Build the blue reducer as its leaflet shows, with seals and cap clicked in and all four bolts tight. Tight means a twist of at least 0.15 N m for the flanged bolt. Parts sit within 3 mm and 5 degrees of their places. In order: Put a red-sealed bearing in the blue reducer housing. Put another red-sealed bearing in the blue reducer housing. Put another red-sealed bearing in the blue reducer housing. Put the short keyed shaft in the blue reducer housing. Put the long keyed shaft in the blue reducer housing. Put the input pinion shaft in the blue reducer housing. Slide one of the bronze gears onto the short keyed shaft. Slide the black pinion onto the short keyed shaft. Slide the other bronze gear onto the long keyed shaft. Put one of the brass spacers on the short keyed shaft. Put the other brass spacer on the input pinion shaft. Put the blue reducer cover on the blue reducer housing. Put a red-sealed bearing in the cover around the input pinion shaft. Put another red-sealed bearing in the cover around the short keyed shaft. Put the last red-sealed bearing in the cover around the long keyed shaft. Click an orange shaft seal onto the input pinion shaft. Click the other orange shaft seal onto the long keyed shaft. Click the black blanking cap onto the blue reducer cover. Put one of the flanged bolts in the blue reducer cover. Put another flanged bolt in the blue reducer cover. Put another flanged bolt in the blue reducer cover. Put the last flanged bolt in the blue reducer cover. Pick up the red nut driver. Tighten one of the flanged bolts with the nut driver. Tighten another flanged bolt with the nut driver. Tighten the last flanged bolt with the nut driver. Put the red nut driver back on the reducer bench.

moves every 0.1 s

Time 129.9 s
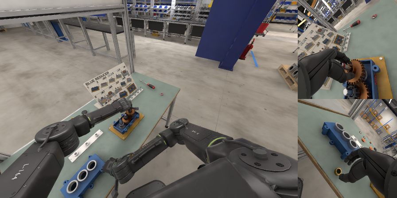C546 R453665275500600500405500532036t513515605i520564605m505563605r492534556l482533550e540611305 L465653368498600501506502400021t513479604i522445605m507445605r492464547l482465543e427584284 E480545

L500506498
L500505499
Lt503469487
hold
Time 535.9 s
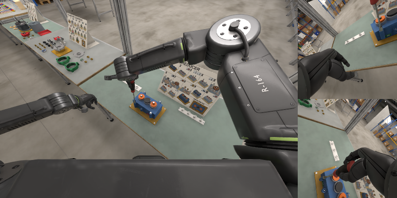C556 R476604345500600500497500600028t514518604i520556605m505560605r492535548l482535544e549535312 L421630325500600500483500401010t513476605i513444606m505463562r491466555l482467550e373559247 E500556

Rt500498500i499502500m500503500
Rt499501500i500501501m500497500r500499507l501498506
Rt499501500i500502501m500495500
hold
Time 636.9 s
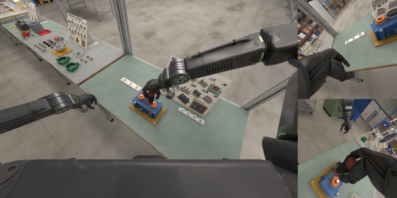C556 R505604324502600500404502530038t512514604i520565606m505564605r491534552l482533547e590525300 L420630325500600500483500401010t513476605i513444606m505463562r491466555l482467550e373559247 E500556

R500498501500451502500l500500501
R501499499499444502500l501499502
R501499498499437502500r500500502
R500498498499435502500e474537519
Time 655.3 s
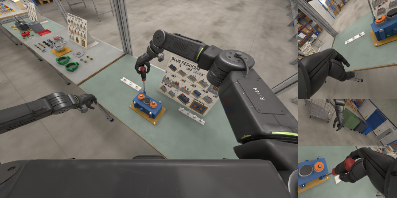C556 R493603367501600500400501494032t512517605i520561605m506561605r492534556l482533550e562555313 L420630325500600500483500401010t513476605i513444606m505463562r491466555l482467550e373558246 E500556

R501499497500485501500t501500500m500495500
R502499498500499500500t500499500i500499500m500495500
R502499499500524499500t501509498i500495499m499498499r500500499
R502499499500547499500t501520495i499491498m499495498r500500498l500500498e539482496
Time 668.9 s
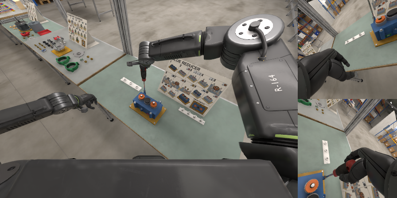C556 R493603367501600499476501597036t512515604i520564606m505563605r492534550l482534545e563535312 L421630325500600500483500401010t513476605i513444606m505463562r491466555l482467550e373559247 E500556

R502498499501432501500t501500500l500500503
R501498500501433502500r500500504
R500498500501434502500l500500501
R501499501501434503500l500500501
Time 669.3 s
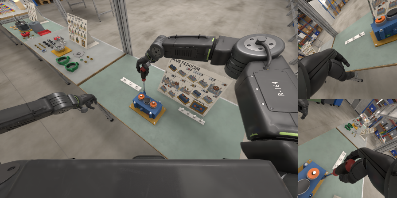C556 R493603367502600499416502554037t513514604i520565606m505564605r492534555l482534548e571546312 L420630325500600500483500401010t513476605i513444606m505463562r491466555l482467550e373558247 E500556

R501499500500432503500i500499499e468538506
R501499498500441503500t500505500i500493499m500496500l501499502
R500499497500459503500i500494500
R500499496500477502500t500505500m500496500
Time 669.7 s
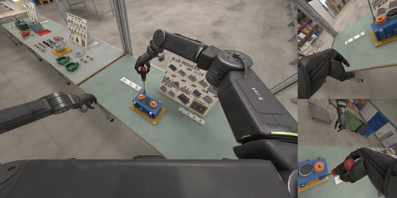C556 R493603367500600500400500491031t513517604i520560605m505561605r492534555l482533550e562555313 L420630325500600500483500401010t513476605i513444606m505463562r491466555l482467550e373558246 E500556

R501499497500488501500t500499500i500501500m500496501
R502499498500506500500m500496501e505496499
R502500499500532499500t500501500i500498500m500501500
R502500499500553499500t501512498i499492499m500497498r500500499l500500499
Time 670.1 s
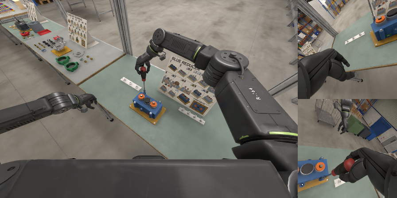C556 R493603367501600500400501493030t513516605i520561606m505557606r492534555l482533550e562554314 L421629325500600500483500401010t513476605i513444606m505463562r491466555l482467550e373558246 E500556

R502499498500563500500t501521495i499488498m500493497r500500497l500500498e535463493
R501498497501564502500t503527491i498485496m500489496
R500498496501563502500l501500498
R500499497501562502500t504526491i498483495m500489496r500500498l501500498e487455495
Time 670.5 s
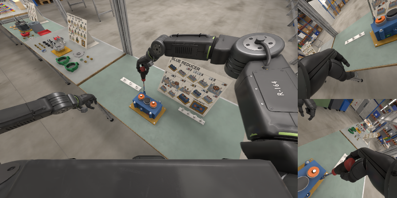C556 R493603367502600500420502560025t512520604i520560606m505556604r492534553l482533548e570541312 L420629325500600500483500401010t513476605i513444606m505463562r491466555l482467550e372558246 E500556

R500499497501565502500r500500498e477472499
R501499499502569501500r500500498l500500498e471490502
R501498500502572501500
R501498501502573500500r500500498l500500498e447500503
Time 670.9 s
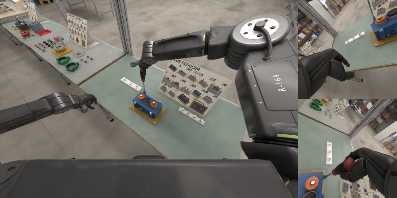C556 R493603367500600498482502598025t512520604i521559606m505556604r492534550l482533546e562535312 L420630325500600500483500401010t513476605i513444606m505463562r491466555l482467550e373559247 E500556

R500498500502556500500
R500498498502533499500
Rr500501498l500501499
Rt504524492i497484495m499490496
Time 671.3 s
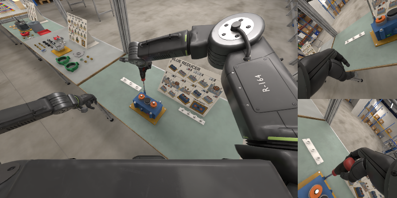C556 R493603367499600500530500595025t512520604i521559606m505556604r492534549l482533544e552534312 L421630325500600500483500401010t513476605i513444606m505463562r491466555l482467550e373558247 E500556

Rt504518495i498487497m499493498l500501499
Rr500501499l500501499
hold
hold
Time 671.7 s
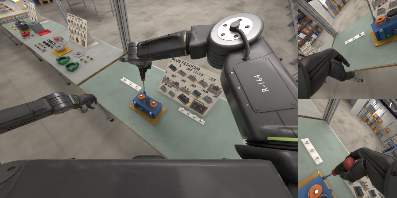C556 R493603367499600500531500595025t513520604i521560606m505556605r492535547l482535543e551534312 L421630325500600500483500401010t513476605i513444606m505463562r491466555l482467550e373558247 E500556

R500498499
hold
hold
hold
R501498499500499500500t501512497i499492498m500496498
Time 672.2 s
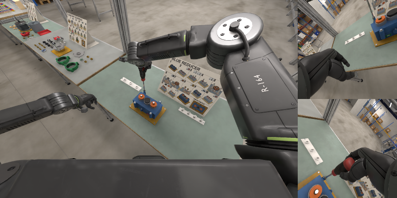C556 R493603367500600500531500595025t513520604i521559606m505556605r492535547l482535543e551534312 L421630325500600500483500401010t513476605i513444606m505463562r491466555l482467550e373558246 E500556

R501499499500497500500t500502500i500499500m500499500
R501499498500495500500t500499500i500501500m500501500
R501499498500491500500t500499500i500502500m500502500
R502499499500474500500t500499500i500502500m500502500e519496499
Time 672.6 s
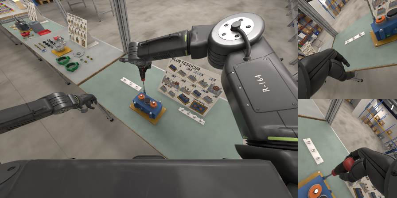C556 R493603367500600500526500596029t513518605i521561606m505557605r492535547l482535543e552534312 L421630325500600500483500401010t513476605i513444606m505463562r491466555l482467550e373558247 E500556

R502499499500455500500t500498500i500502500m500503500
R502500498500440500500t500496500i500504500m500506500r500500501l500499502
R502500498500434501500t500497500i499503499r500499503l500499503e543510498
R502499498500433501500i499501499r500499506l501498503
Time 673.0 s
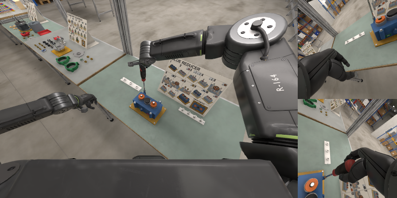C556 R493603367501600499470501595037t513515605i521565606m505563605r492535548l482534544e564535312 L421630325500600500483500401010t513476605i513444606m505463562r491466555l482467550e373558247 E500556

R501498499501435502500r500499505l501499504
R501498500501435502500i500499500m501501500
R501498501501435502500r500500502l500500503
R501499501500433502500
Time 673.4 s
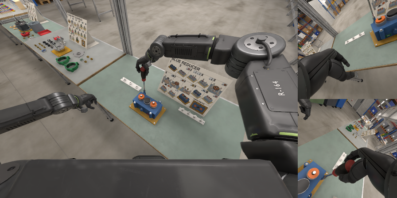C556 R493603367502600499419502559038t513514605i520564605m505564605r492534553l482533548e571545312 L420630325500600500483500401010t513476605i513444606m505463562r491466555l482467550e373558247 E500556

R501499499500432503500t500502500i500499500m500499500r500500502
R500499497500445503500t500505500i500495500m500495500l500500501
R500499496500464503500t500505500
R500500497500480502500t500505500i500495500m500495500
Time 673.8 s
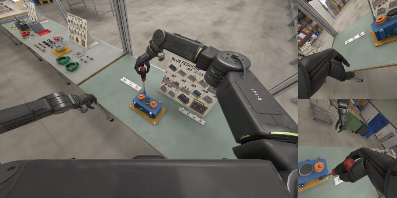C556 R493603367500600500400500490031t513517605i520561605m506560605r492534555l482533550e561556313 L420630325500600500483500401010t513476605i513444606m505463562r491466555l482467550e373558246 E500556

R501499497500490501500t499500500i500499500m500495500
R502500498500511500500t500502500i500499500m500497500e509495500
R502500499500537499500t501512497i499494498m500497498r500500499l500500499
R503500499500556499500t502523493i498489497m499493496r500500497l500500498
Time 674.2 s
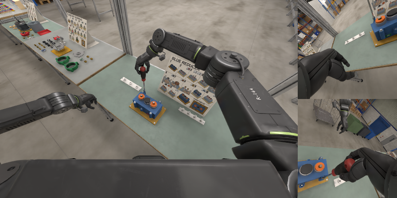C556 R493602367501600500400501496027t512518605i520560605m506556605r492534555l482533550e563555314 L421629325500600500483500401010t513476605i513444606m505463562r491466555l482467550e373558246 E500556

R502499498500564501500t503527490i498486496m499490495l501500498
R501499496501564502500t503525491i498485496m499490496r500500498l501500498e516450493
R500499496501563502500i498484496m500490497r500500498l501500498
R500499497501562502500r500500498l500500498e485459497
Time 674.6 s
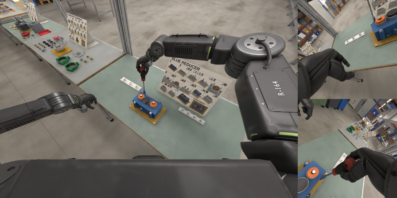C556 R492603367502600500422501563024t512521604i520560605m505556604r492534552l483533547e570541312 L420629325500600500483500401010t513476605i513444606m505463562r491466555l482467550e372558247 E500556

R500499498501565502500r500500498l500500498
R501499499501569501500
R501499500502573500500r499500498l500500498
R501498500502571500500e445494501
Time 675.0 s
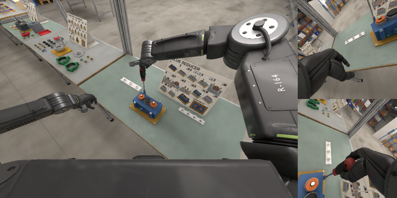C556 R493603367500600498486502599024t512521604i520560605m505556604r492534550l482533545e561534312 L420630325500600500483500401010t513476605i513444606m505463562r491466555l482467550e373559247 E500556

R500498499502552499500
Rr500501498l500501499
hold
Rt503521493i498486496m500492497
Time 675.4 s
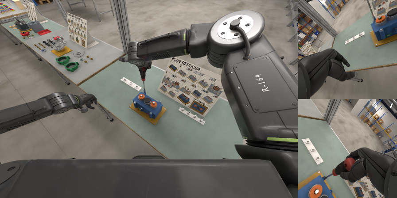C556 R493603367500600500531500595024t512521604i520560605m505556604r492535548l482534544e551533312 L421630325500600500483500401010t513476605i513444606m505463562r491466555l482467550e373559247 E500556

Rt503517495i499488497m500494498r500501499l500501499
hold
R501499499500499500500t501509498i499494499m500497499
R500499499500497500500t499500500i499500500m500499500r500499500l500499501
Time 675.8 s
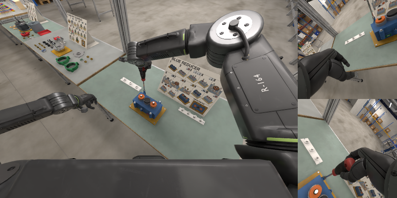C556 R493603367500600500531500595025t512520604i520560605m505556604r492535547l482535543e550533312 L421630325500600500483500401010t513476605i513444606m505463562r491466555l482467550e373558247 E500556

R501499499500496501500t500499500i499501500m500501500
R502499498500495501500i500502500m500502500
R502499499500484500500t500499500i500502500m500503500
R502500499500464500500t500498500i500503500m500503500e528498499
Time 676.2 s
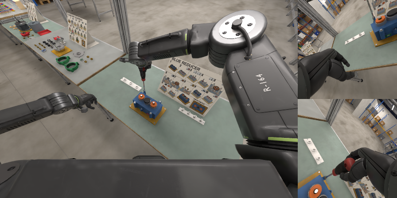C556 R493603367500600500524500597030t512518604i520563606m505558605r492534547l481534544e552533312 L421630325500600500483500401010t513476605i513444606m505463562r491466555l482467550e373559247 E500556

R501500499500446500500t500495500i500504500m500505500r500500503l501500501
R502499498500436501500t500496500i500502500r500499503l501499504
R502499498500433501500t500498500i500499500m500503501r500500505e541513498
R502498499501434501500r500500504
